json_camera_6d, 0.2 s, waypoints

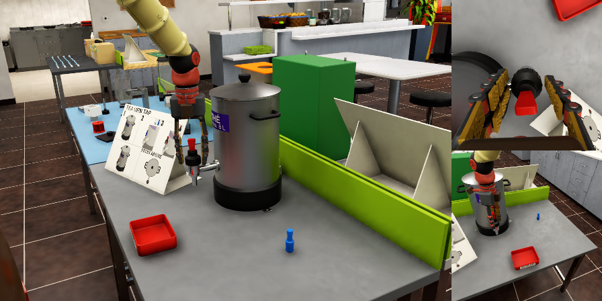R -96 16 1144, 5 93 36, -100 4 3, 54. Base. Camera 583, -4 -94 -35
{"arm": {"position": [-0.096, 0.016, 1.144], "rotation": [-0.015, 0.357, -0.934, -0.999, 0.042, 0.032], "gripper": 0.054}, "base": [0.000, 0.000, 0.000]}

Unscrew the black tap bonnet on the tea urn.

{"arm": {"position": [-0.096, 0.014, 1.145], "rotation": [-0.127, 0.365, -0.922, -0.990, 0.006, 0.139], "gripper": 0.014}, "base": [0.000, 0.001, 0.000]}
